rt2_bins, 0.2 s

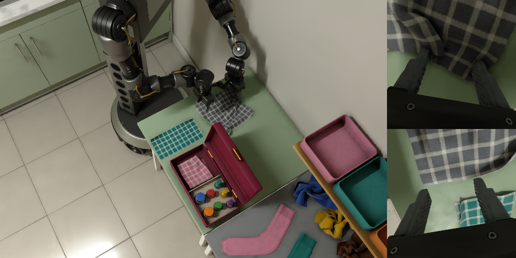R 407 -114 72, 6 -9 -99, 90 -43 9, 56. L 512 55 20, 16 -8 -98, -87 47 -18, 57. Base. Camera 714 -936 1753, -16 37 -91, 89 46 3

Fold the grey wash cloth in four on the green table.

0 128 128 128 128 128 128 124 121 130 127 131 131 127 122 128 128 128
